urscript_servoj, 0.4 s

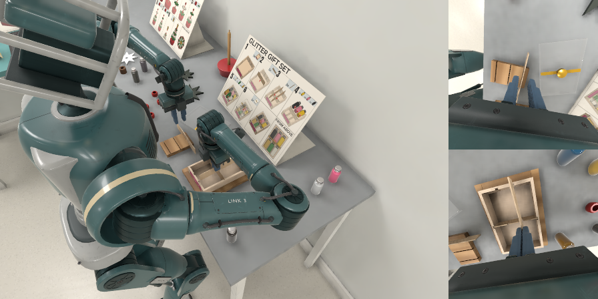R joints 72 22 -90 120 -111 93 -83, 321 -25 82, 6 0 -100, 1 -100 0, 1. L joints 86 63 -101 136 -102 81 -16, 305 218 101, 0 0 -100, 100 0 0, 20. Torso joints 399. Base. Camera 55 -528 868, 32 54 -78, 86 -51 0
servoj([1.2522, 0.3777, -1.5683, 2.0931, -1.9441, 1.6252, -1.4496]) # right
rq_move(253) # right
servoj([1.5004, 1.1048, -1.7655, 2.3779, -1.7759, 1.4163, -0.2769]) # left
rq_move(208) # left
set_torso([0.399])
set_base([0.000, 0.000, 0.0000])

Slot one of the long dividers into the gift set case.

servoj([1.2475, 0.3741, -1.5729, 2.1043, -1.9498, 1.6280, -1.4319]) # right
rq_move(255) # right
set_base([0.000, 0.000, 0.0001])
